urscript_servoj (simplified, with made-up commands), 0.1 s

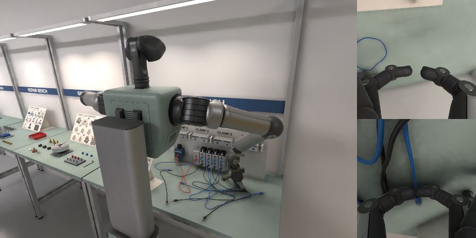R joints 67 52 -114 97 -43 -33 81, 467 -336 -1, 23 -13 -97, 67 74 6, 0, tips 0 -8 126, 23 101 131, 0 4 128, -23 85 141. L joints 83 75 -96 106 -75 -6 11, 459 432 201, 7 -2 -100, 33 94 0, 11, tips 0 15 129, 23 -103 129, 0 -14 130, -23 -103 129. Torso joints 922. Base. Camera -587 -534 793, 83 47 -31, 48 -87 -5
right: servoj([1.1721, 0.9074, -1.9963, 1.6930, -0.7475, -0.5702, 1.4209])
right: rq_move(255)
right: set_thumb([0.000, -0.008, 0.126])
right: set_index([0.023, 0.101, 0.131])
right: set_middle([0.000, 0.004, 0.128])
right: set_ring([-0.023, 0.085, 0.141])
left: servoj([1.4573, 1.3057, -1.6747, 1.8481, -1.3025, -0.1015, 0.1900])
left: rq_move(232)
left: set_thumb([0.000, 0.015, 0.129])
left: set_index([0.023, -0.103, 0.129])
left: set_middle([0.000, -0.014, 0.130])
left: set_ring([-0.023, -0.103, 0.129])
set_torso([0.922])
set_base([0.000, 0.000, 0.0000])

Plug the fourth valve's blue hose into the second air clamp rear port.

right: servoj([1.1713, 0.9013, -1.9967, 1.6869, -0.7599, -0.5712, 1.4271])
right: set_thumb([0.000, 0.002, 0.121])
right: set_index([0.023, 0.095, 0.136])
right: set_middle([0.000, -0.011, 0.118])
right: set_ring([-0.023, 0.080, 0.144])
left: servoj([1.4577, 1.3046, -1.6744, 1.8477, -1.3037, -0.1013, 0.1908])
left: rq_move(231)
left: set_middle([0.000, -0.014, 0.131])
